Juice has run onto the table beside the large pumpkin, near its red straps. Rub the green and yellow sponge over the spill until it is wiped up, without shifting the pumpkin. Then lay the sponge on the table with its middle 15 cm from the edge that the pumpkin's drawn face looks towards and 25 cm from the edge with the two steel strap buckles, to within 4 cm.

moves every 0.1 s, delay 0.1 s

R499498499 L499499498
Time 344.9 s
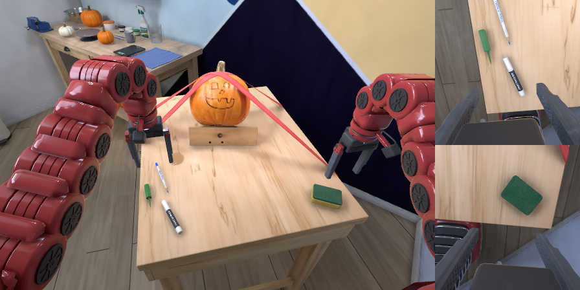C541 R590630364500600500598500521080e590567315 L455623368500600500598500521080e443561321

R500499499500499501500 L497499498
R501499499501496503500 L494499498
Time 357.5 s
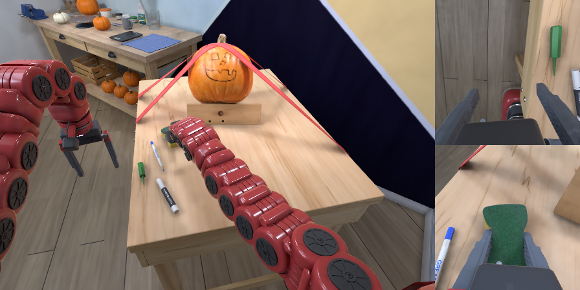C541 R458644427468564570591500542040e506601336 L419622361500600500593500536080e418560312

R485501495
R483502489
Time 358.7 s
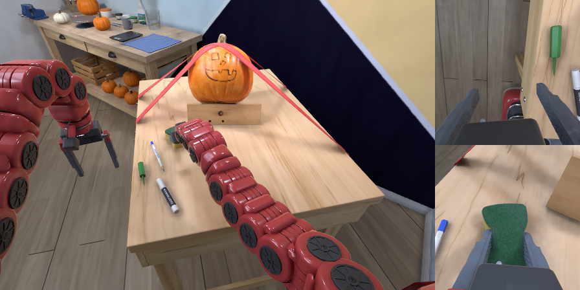C541 R462644427468564570591500542040e508605334 L419622361500600500593500536080e418560313

R483501504
R477501496
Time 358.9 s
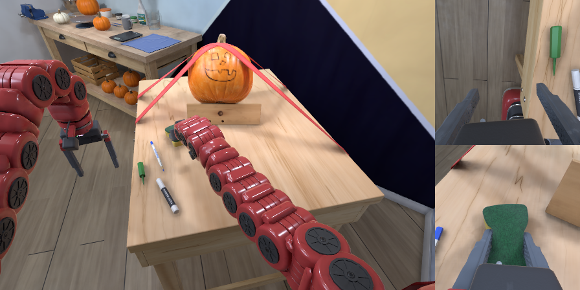C541 R460644429468564570591499542040e508601337 L418622361500600500593500536080e418560312

R476501488
R479502481 L501499499
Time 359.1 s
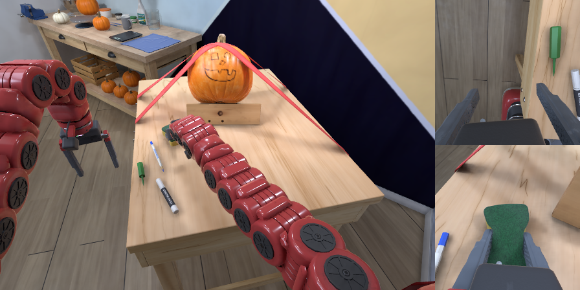C541 R456644428468564570591499542039e505598337 L418622361500600500593500536080e418560312

R489502478 L501499498
R499501478
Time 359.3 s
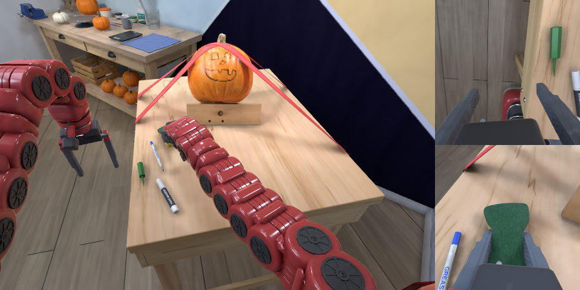C541 R453644425468564570591499542039e503600336 L419622361500600500593500536080e418560312

R513502483
R521502489
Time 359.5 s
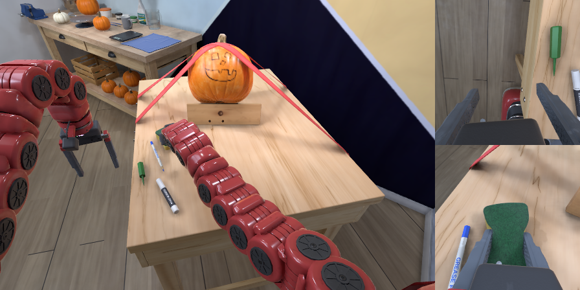C541 R453644422468564570591500542039e502604332 L419622361500600500593500536080e418560312

R526502499
R526502509e520495510
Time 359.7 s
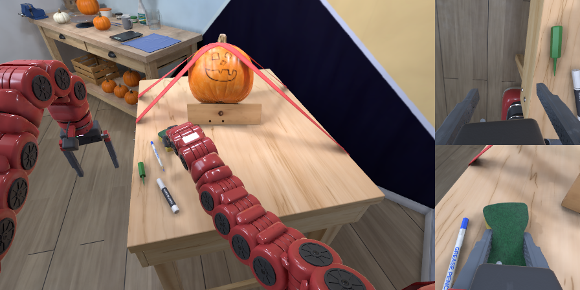C541 R457644420468564570591500542040e504608329 L419622361500600500593500536080e419560312

R519502518e519483520 L501499500
R511502523e514473526
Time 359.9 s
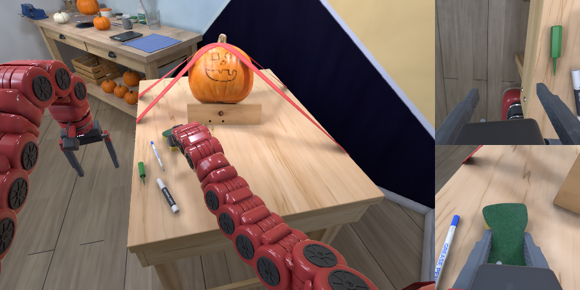C541 R461644422468564570591500542040e506609330 L419622361500600500593500536080e419560312

R501502520e504471524
R492501515e493474519
